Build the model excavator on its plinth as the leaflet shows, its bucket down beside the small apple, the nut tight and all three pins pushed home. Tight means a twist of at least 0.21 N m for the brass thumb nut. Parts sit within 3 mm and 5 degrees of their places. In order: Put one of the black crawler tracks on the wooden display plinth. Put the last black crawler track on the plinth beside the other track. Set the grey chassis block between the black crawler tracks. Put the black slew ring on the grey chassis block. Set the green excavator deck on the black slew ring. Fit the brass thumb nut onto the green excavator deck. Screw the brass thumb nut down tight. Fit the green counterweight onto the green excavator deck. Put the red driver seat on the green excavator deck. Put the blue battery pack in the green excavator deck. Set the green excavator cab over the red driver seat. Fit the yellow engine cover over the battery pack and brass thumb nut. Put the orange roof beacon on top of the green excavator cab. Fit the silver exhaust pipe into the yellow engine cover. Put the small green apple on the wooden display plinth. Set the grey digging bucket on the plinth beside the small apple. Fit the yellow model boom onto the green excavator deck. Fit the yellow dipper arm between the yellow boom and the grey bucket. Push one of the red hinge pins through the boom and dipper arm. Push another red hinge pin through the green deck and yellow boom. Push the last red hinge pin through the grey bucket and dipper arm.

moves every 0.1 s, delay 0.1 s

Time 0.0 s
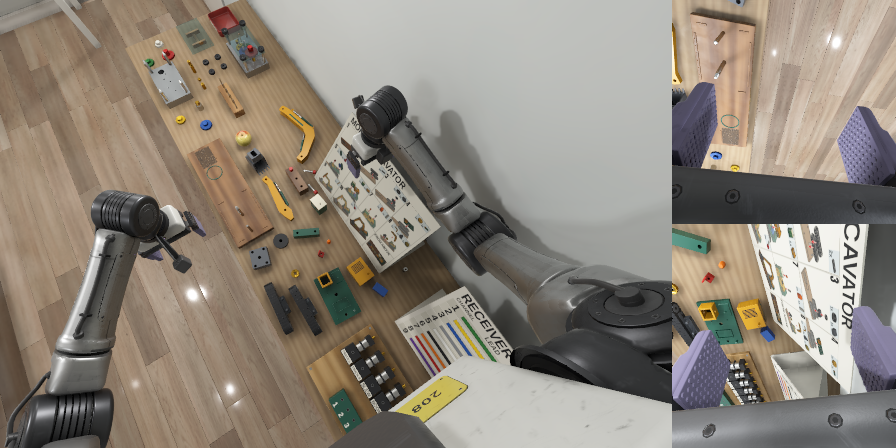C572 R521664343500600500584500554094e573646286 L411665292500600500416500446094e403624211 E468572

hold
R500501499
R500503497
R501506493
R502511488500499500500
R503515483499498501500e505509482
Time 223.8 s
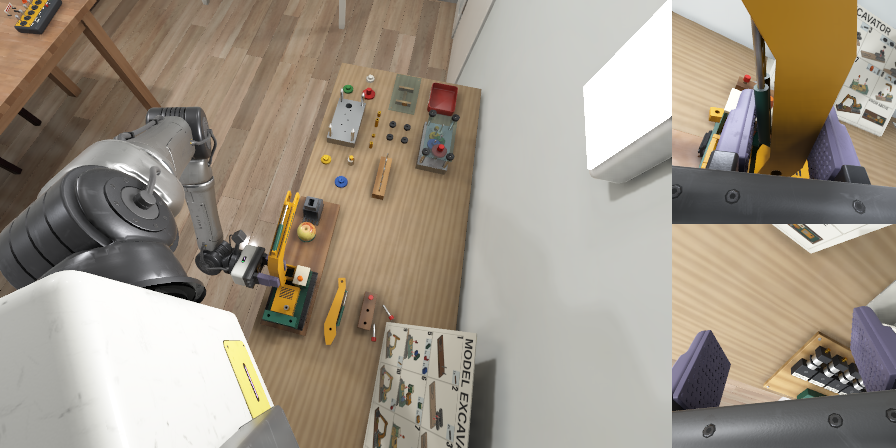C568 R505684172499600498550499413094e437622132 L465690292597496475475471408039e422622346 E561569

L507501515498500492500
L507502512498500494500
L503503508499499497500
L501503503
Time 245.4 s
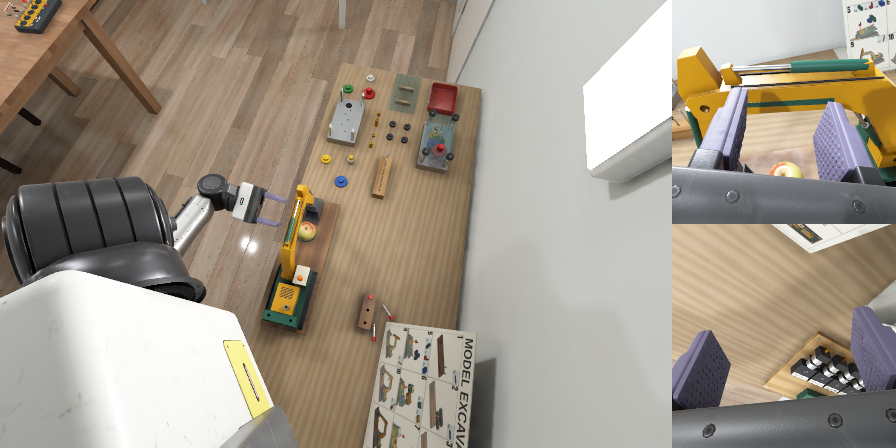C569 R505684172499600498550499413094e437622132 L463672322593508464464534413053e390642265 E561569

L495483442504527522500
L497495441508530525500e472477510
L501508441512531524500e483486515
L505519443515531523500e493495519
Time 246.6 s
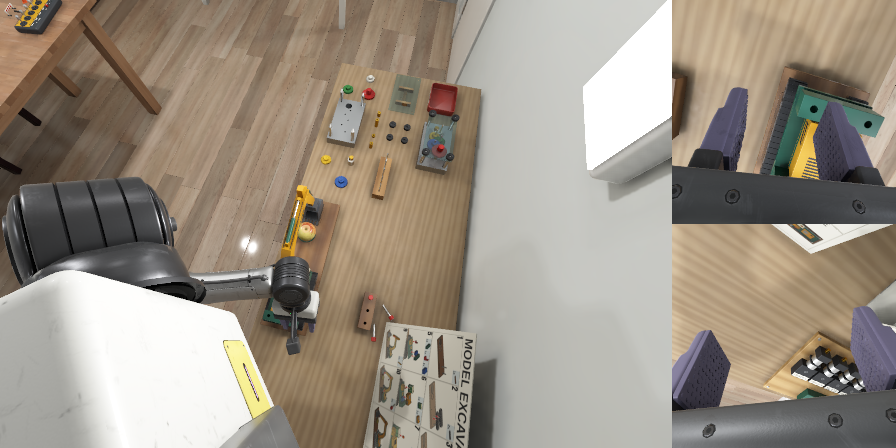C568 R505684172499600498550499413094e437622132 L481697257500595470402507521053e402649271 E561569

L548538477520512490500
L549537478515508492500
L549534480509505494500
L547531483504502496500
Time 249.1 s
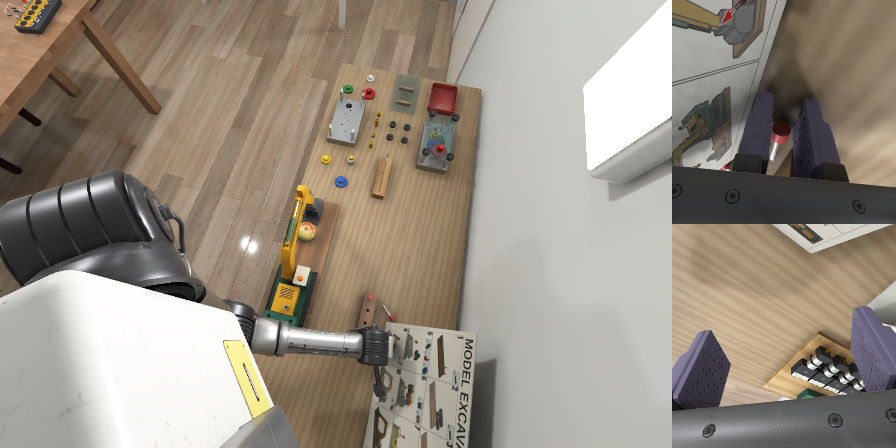C568 R505684172499600498550499413094e437622132 L525732248512599501401512509020e444658256 E561569

hold
L500500499500500500486
hold
L500500500
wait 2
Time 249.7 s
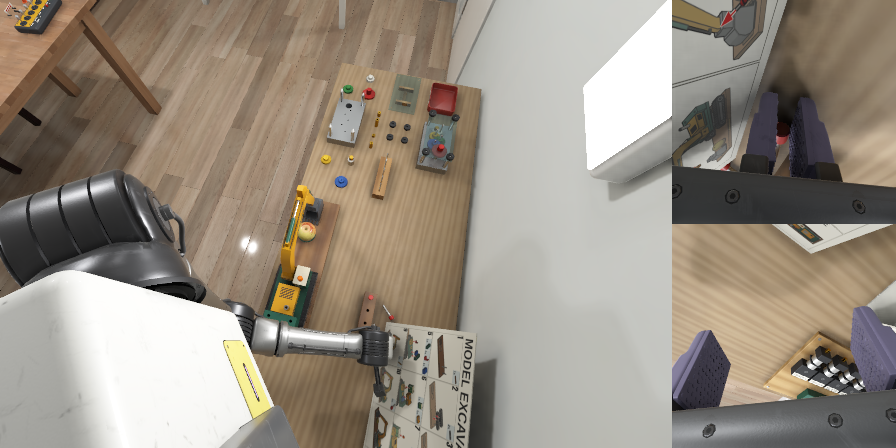C568 R505684172499600498550499413094e437622132 L525732248512599501401512509013e444658256 E561569

hold
L500498500
L500493500
L500485501e495500502
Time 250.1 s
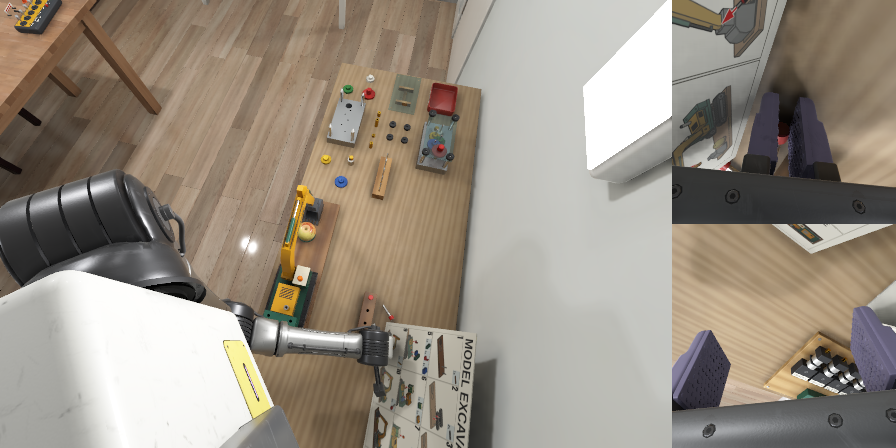C568 R505684172499600498550499413094e437622132 L525731248512599501401512509012e443657256 E561569

L500475502e493500502
L500466507500501501500e492500503
L500458513499503502500
L499454523499505503500
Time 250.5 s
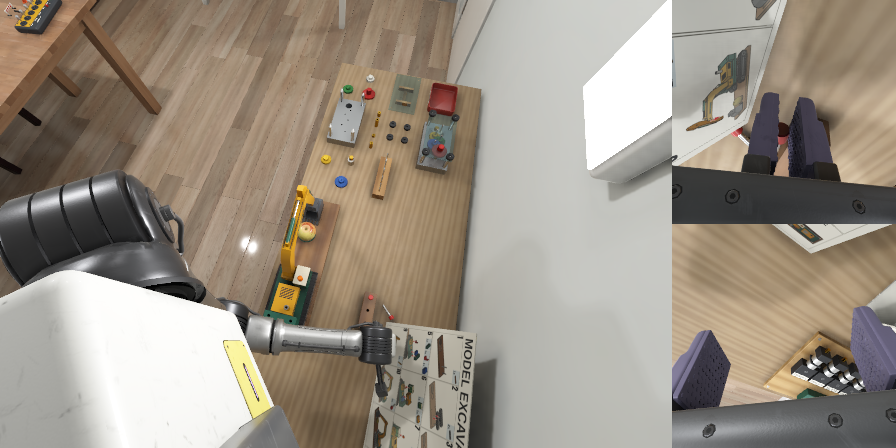C568 R505684172499600498550499413094e437622132 L525716251511599500401511511012e440658258 E561569

L497454535499507504500
L494457544498510504500
L491461550498512504500e499503539
L487464553498514504500e498502545
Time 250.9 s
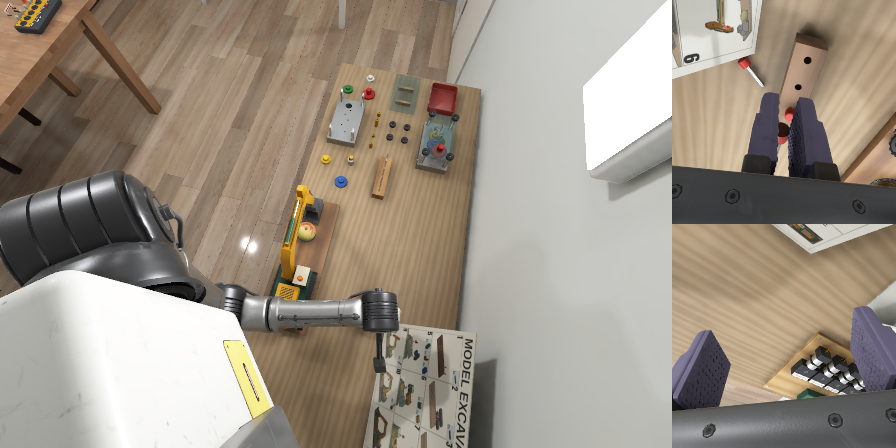C568 R505684172499600498550499413094e437622132 L523698268506600497403507525012e439659269 E561569

L484465555498515503500e496499546
L482466554498516502500e493496546
L479465553499518501500e490493547
L476464551500519500500e485490549
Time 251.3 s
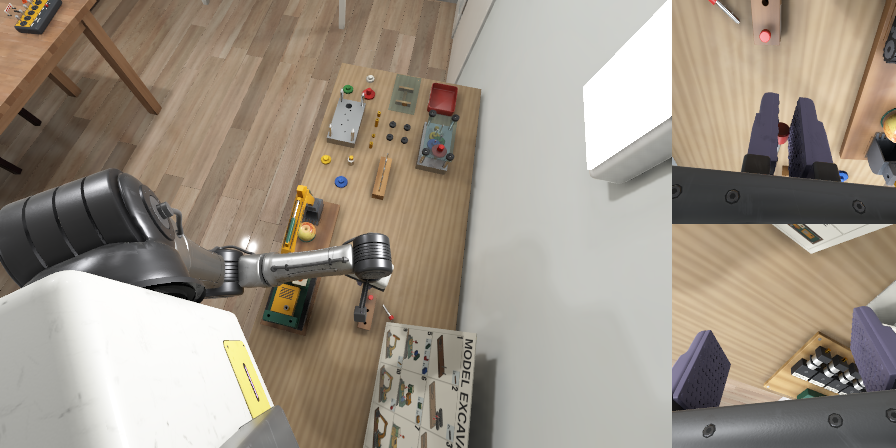C568 R505684172499600498550499413094e437622132 L515682291502600493412505548012e435657289 E561569

L473465549500520499500e478481563
L470465547501521498500e470467580
L468465545501522498500e464454581
L465465541501523497500e460451563
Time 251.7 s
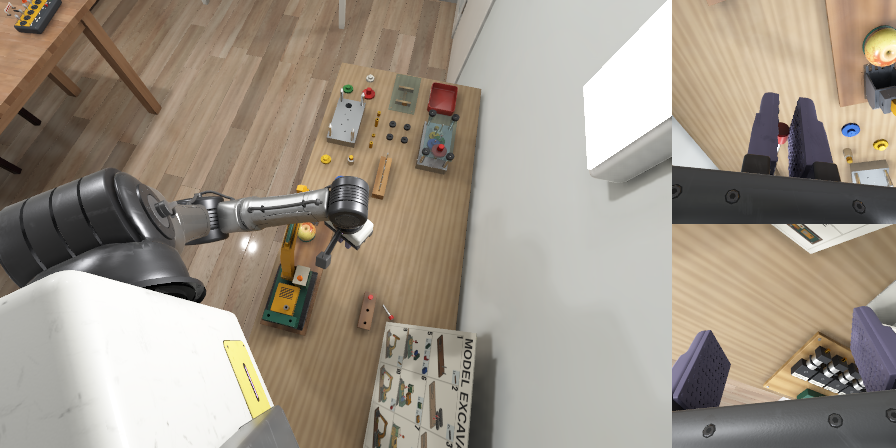C569 R505684173499600499550499413094e437622132 L503666312503600494432506573012e423644320 E561569

L462465539502525497500
L459469536502526497500
L459474534503526496500
L459479531503527496500e448448511
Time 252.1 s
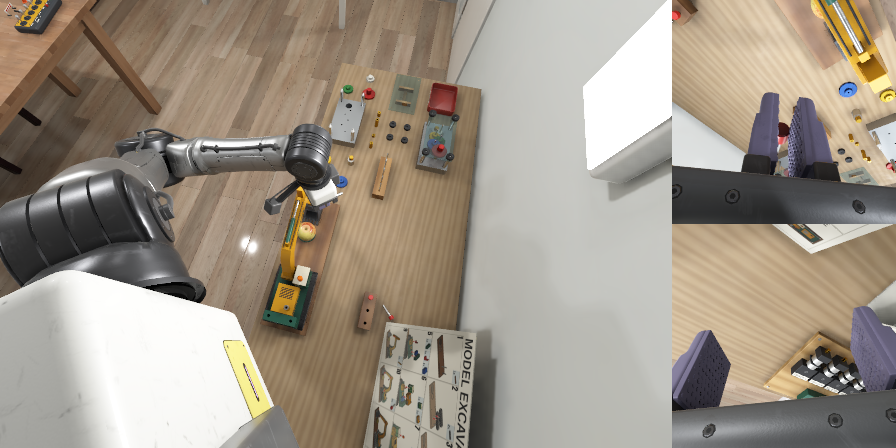C568 R505684172499600499550499413094e437622132 L485653328507600496465506593012e402620337 E561569

L458488528503528496500e451473484
L456498525503529496500e454492464
L455513522504527497500e458495460
L459526519504523498500e466497462
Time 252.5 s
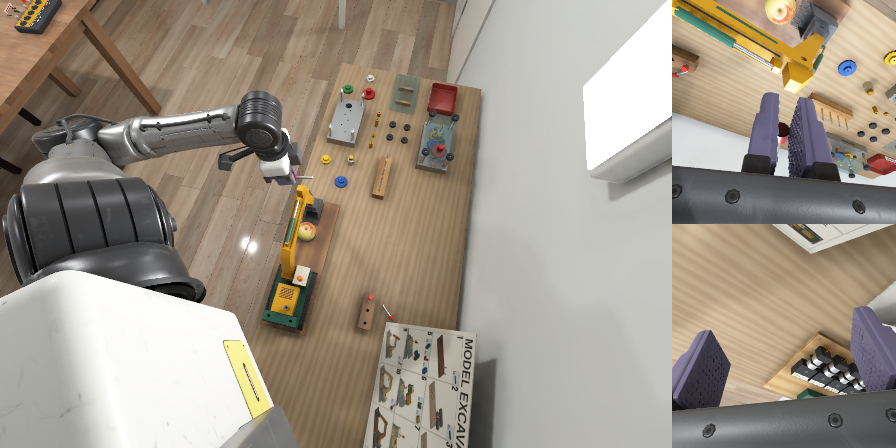C568 R505684172499600498550499413094e437622132 L467652339511599496507503600012e382612326 E561569

L470536513503517499500e479501470
L481541507502511499500
L490540503
L496533501
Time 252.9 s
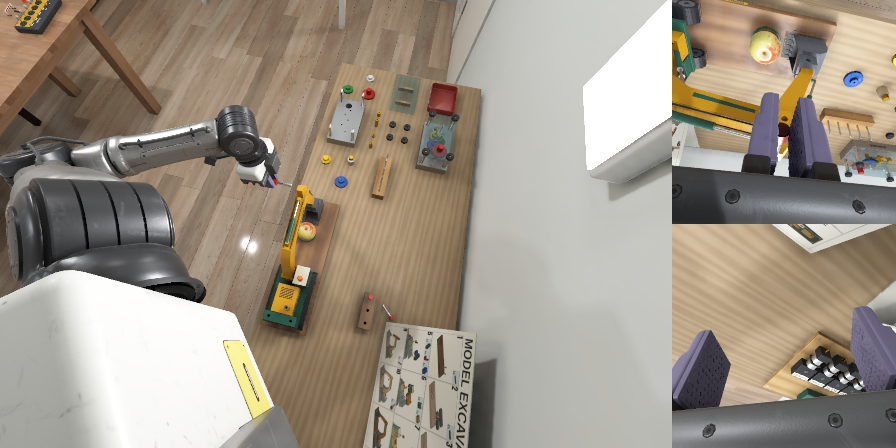C568 R505684172499600498550499413094e437622132 L457668343512599496525500597012e375613317 E561569

L500523500500500500500
L500515500
L500507500
L500502499
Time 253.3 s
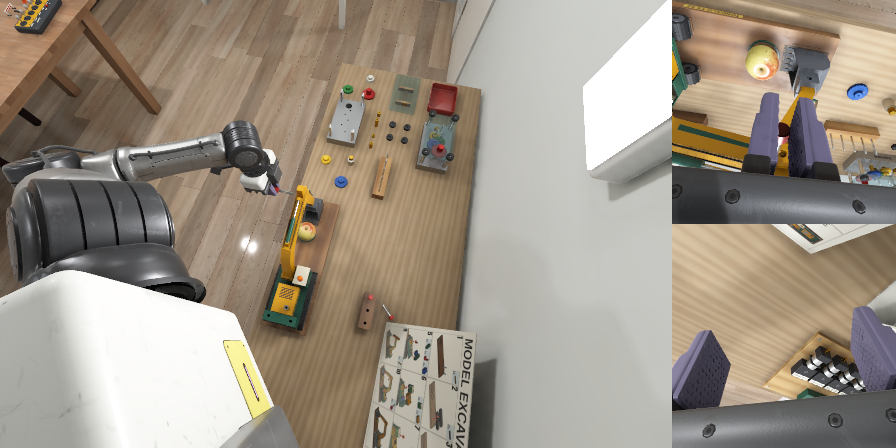C568 R505684172499600498550499413094e437622132 L457675343512599496525500597012e377616315 E561569

hold
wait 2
L501501501
L502502503
L503503503
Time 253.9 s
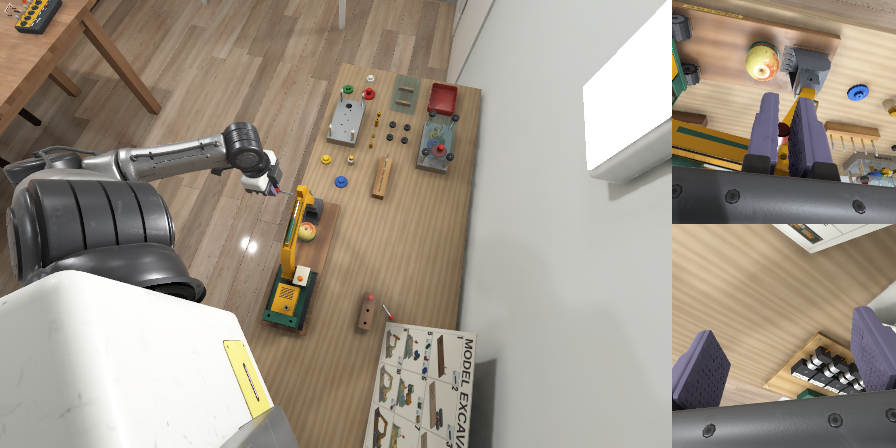C568 R505684172499600498550499413094e437622132 L458676343512599496525500597012e377616316 E561569

L503503503
L502503503
L502503503
L503503502
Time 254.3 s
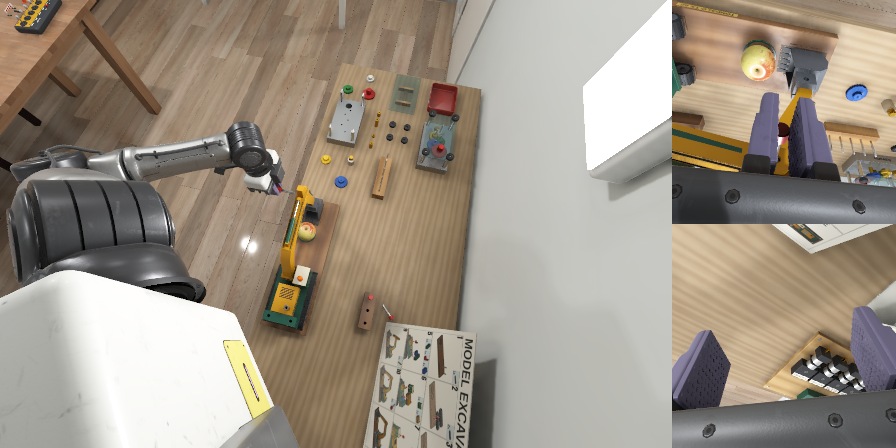C568 R505684172499600498550499413094e437622132 L459677345512599496525500597012e378617317 E561569

L503502502
L503501501
L504501500
L504500499
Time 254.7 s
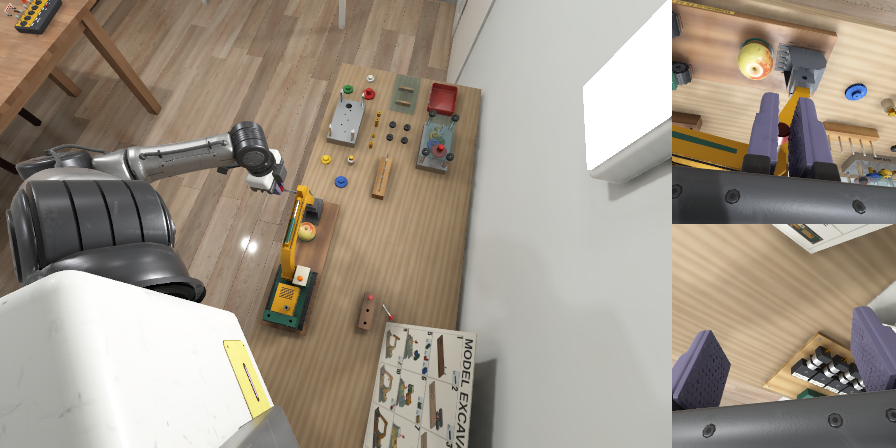C568 R505684172499600498550499413094e437622132 L460678345512599497525500597012e380618318 E561569

L504500499
L503499499
L502499499
L502499499
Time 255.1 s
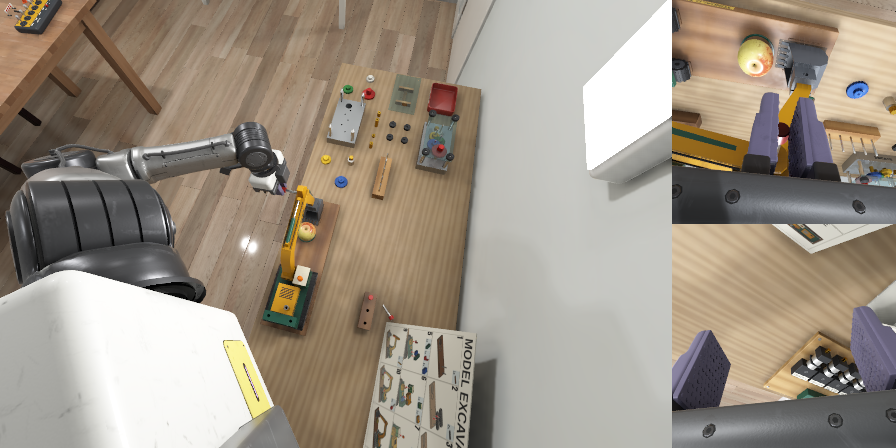C568 R505684172499600498550499413094e437622132 L461678345512599497525500597012e380618318 E561569

L502499499
L503499499
L504500499
L505500499
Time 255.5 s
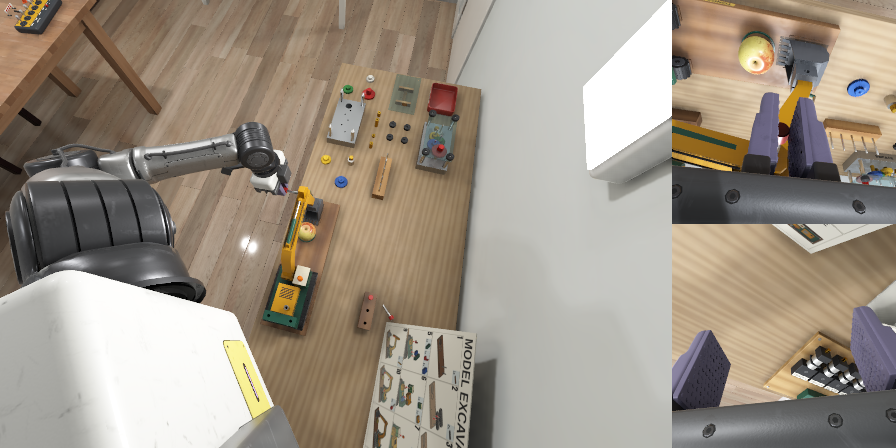C568 R505684172499600498550499413094e437622132 L463677344512599497525500597012e381619319 E561569

L505500499
L505500499
L505500498
L505500498
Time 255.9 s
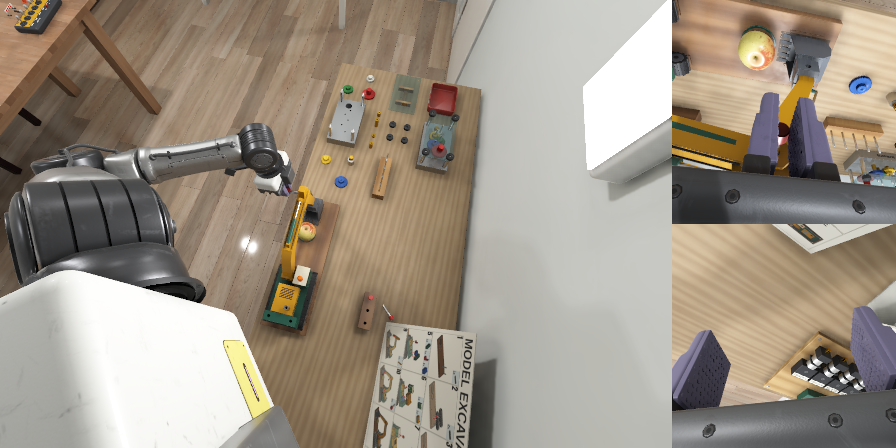C568 R505684172499600498550499413094e437622132 L465677344512599497525500597012e383620320 E561569

L506500498
L506500499
L505500499
L505500499
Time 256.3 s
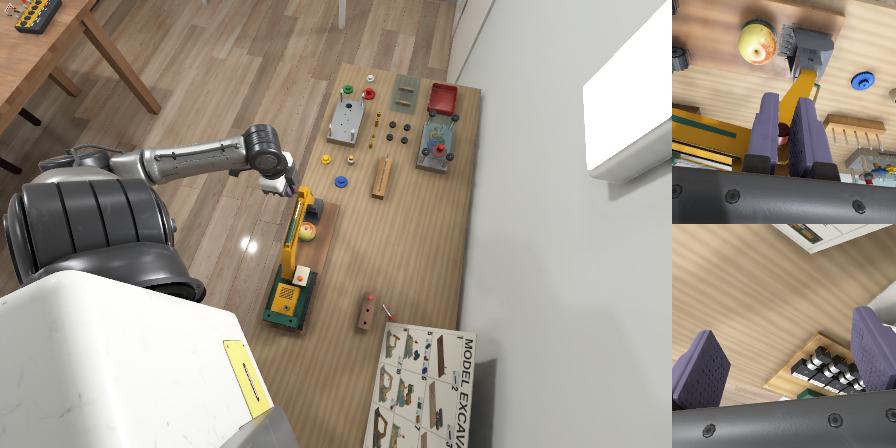C568 R505684172499600498550499413094e437622132 L467678343512599497525500597012e384621320 E561569

L505500498
L505500498
L505500499
L506500499
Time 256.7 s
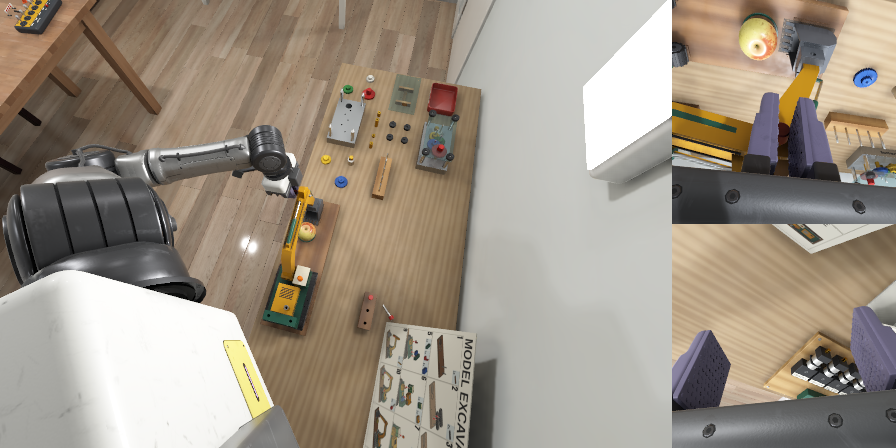C568 R505684172499600498550499413094e437622132 L470678342512599497525500597012e386622321 E561569

L505500499
hold
L498500500
hold
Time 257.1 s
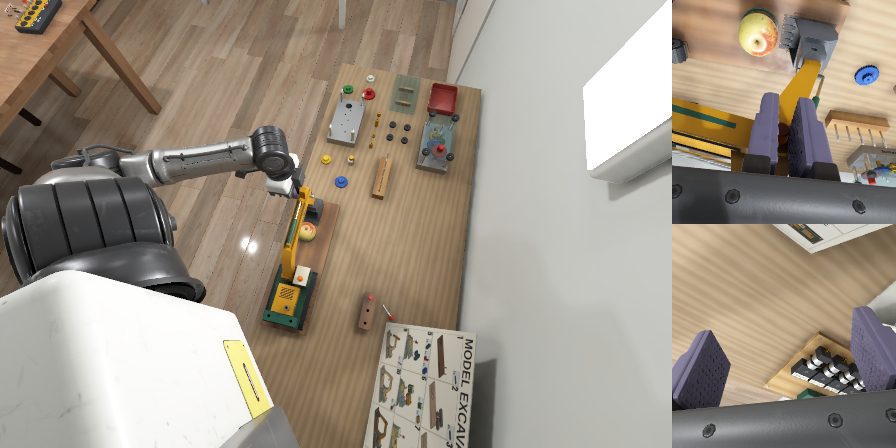C568 R505684172499600498550499413094e437622132 L470678342512599497525500597012e387623321 E561569

L498500500
hold
L500500500
L501500500500501500512
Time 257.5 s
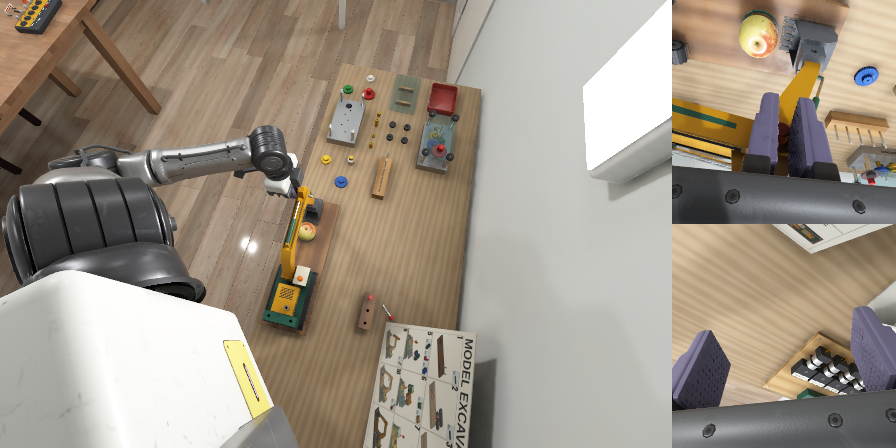C568 R505684172499600498550499413094e437622132 L470678342512599497525500597012e386622321 E561569

hold
L500500500
hold
hold
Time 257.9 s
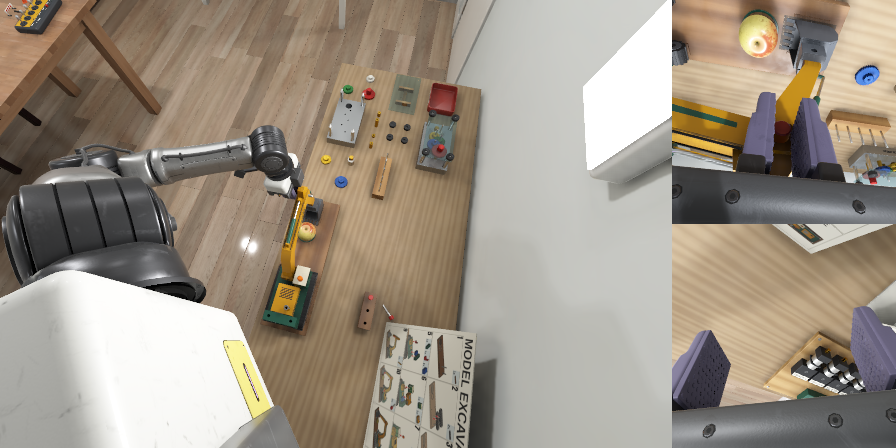C568 R505684172499600498550499413094e437622132 L470678342512599496526500597024e387622321 E561569

hold
L499500500
L496500501
L493498502
L491493503e493496497
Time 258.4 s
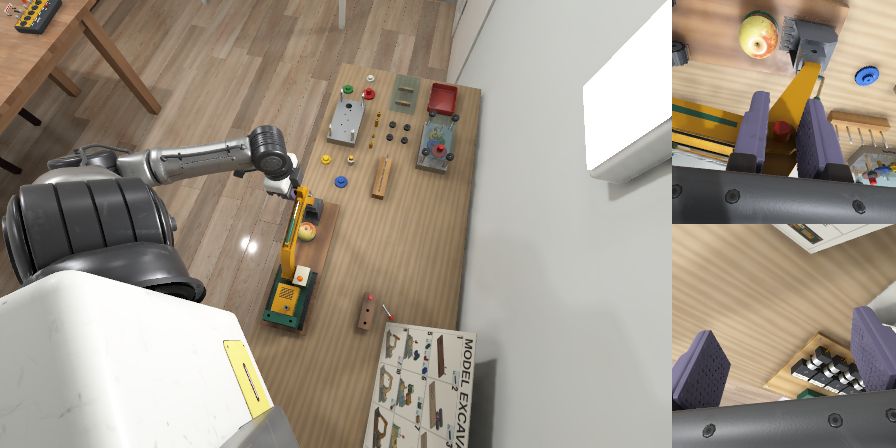C568 R505684172499600498550499413094e437622132 L469677343512599496526500597024e385621321 E561569

L491486503
L497476505
L506468508
L521465512
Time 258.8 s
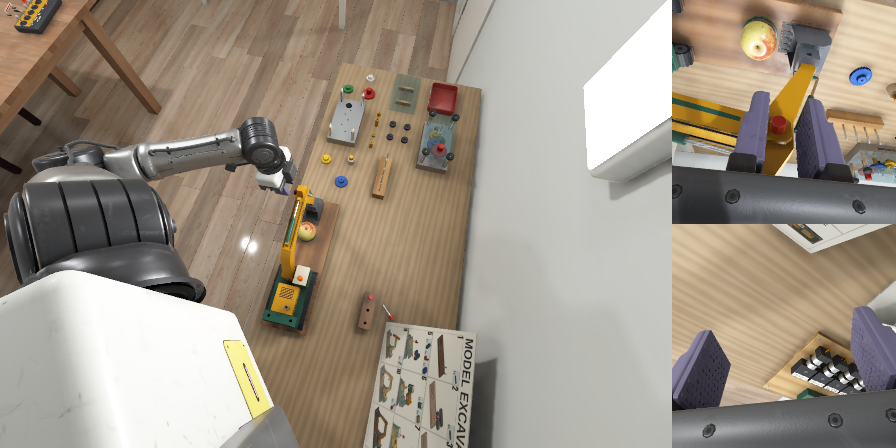C569 R505683172499600498550499413094e437622132 L467669344512599496526500597024e384617324 E561569

L534468514
L546478516e542504535
L553489516e551512530
L558502514e557519522
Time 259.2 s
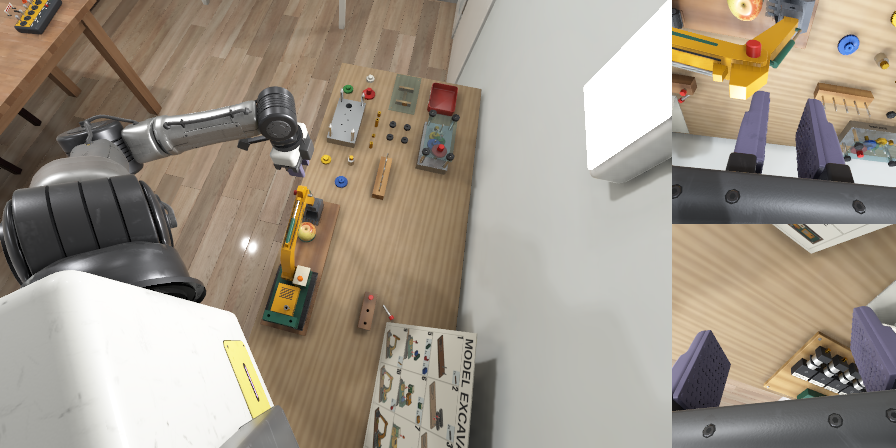C568 R505684172499600498550499413094e437622132 L483658351512599497526500597024e401619337 E561569

L559512512e560523513
L559520508e560526504
L558525503e559525496
L556530496501499500500
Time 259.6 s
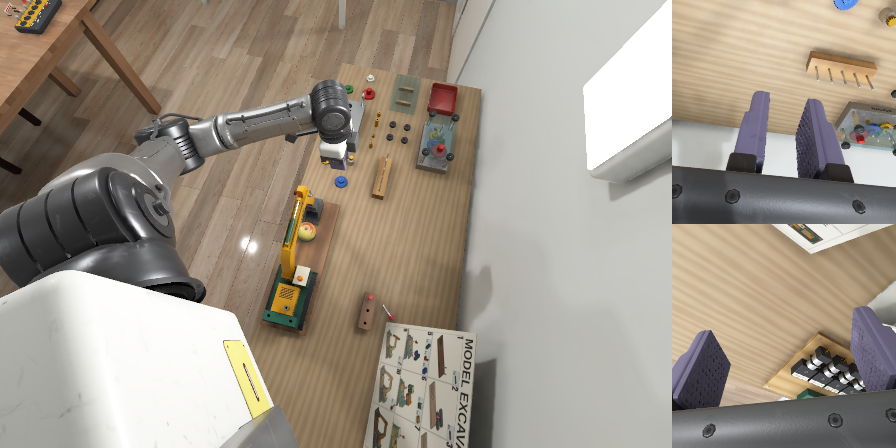C568 R505684172499600498550499413094e437622132 L509664355511599496526501597024e427630340 E561569

L553534490500498500500
L546537480499497502500
L538537470499495503500
L528538460498494504500
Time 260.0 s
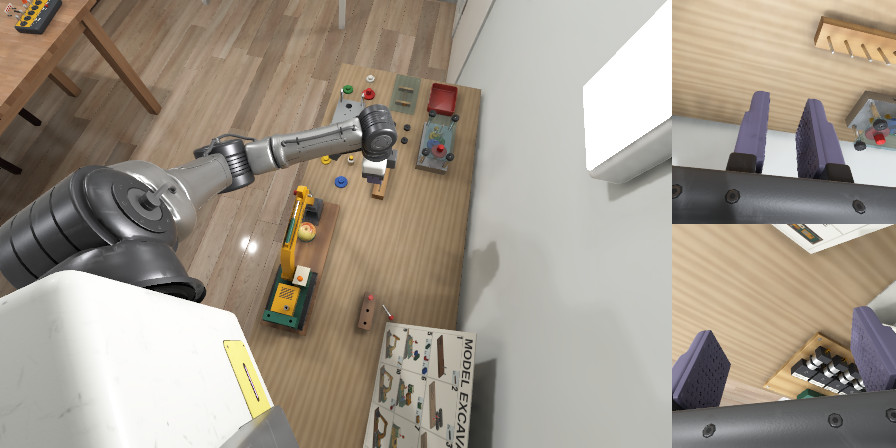C568 R505684172499600498550499413094e437622132 L530678349509600496522502597024e448638333 E561569

L518538453497495505500
L508535448498497504500
L500532445499499504500
L492529443500501503500
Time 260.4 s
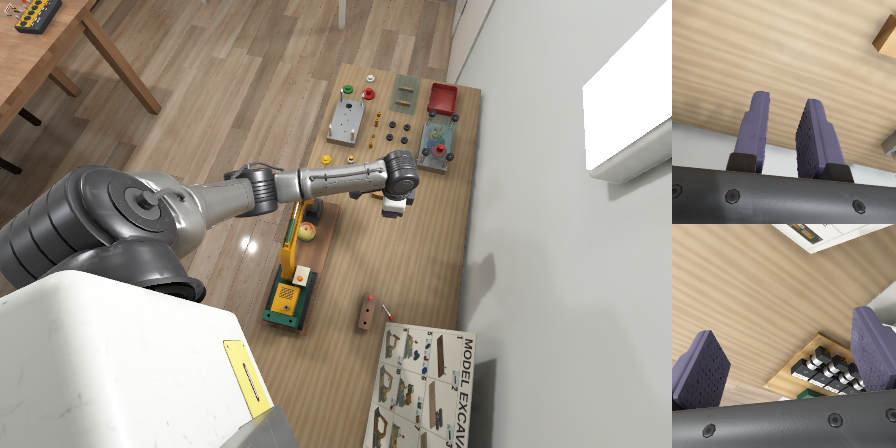C568 R505684172499600498550499413094e437622132 L537694328503600493516507598024e454646321 E561569

L487527443501502502500
L482525443502503501500
L480523444502504501500
L479520448503504500500
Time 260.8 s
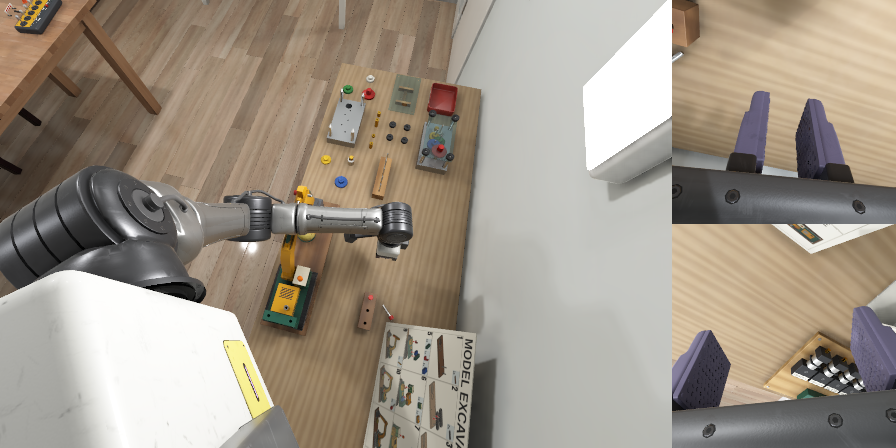C568 R505684172499600498550499413094e437622132 L530705303499600495519505598024e449652309 E561569

L479518453503504499500
L481515462502504499500
L485512471502503500500
L491509483
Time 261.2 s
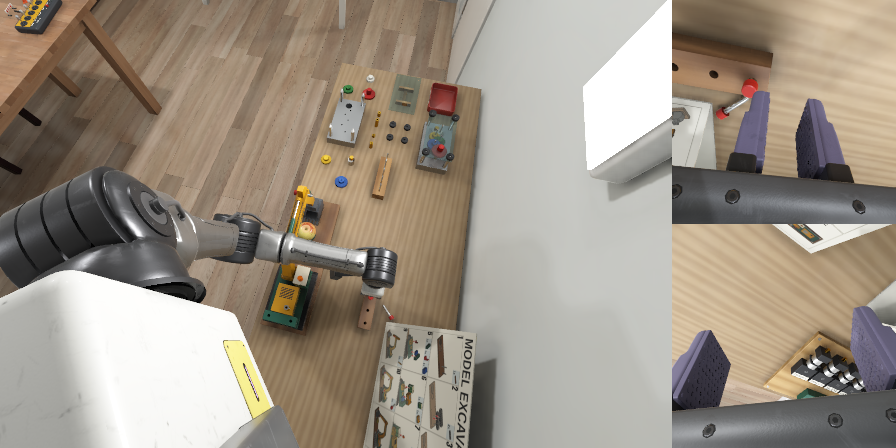C568 R505684172499600498550499413094e437622132 L522713285500600499525501597024e442655301 E561569

L495507491
L497504497
L499501499
hold
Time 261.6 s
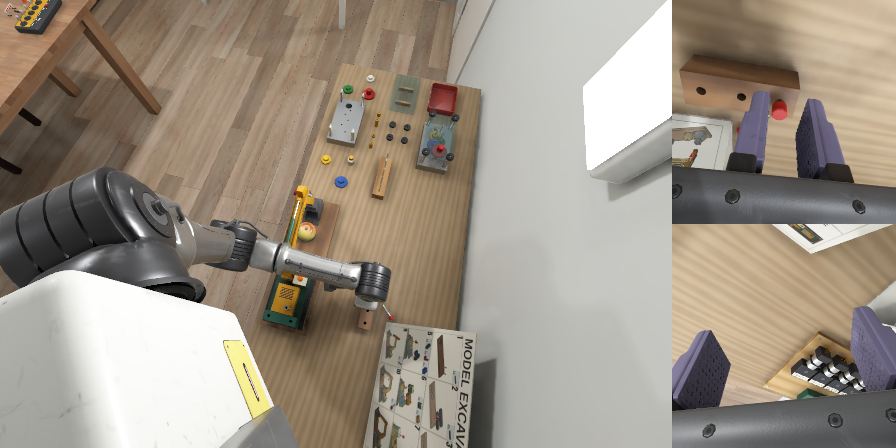C568 R505684172499600498550499413094e437622132 L519715281500600500526500597024e441656299 E561569

hold
L502504500500500500506
L504508499
L505513498
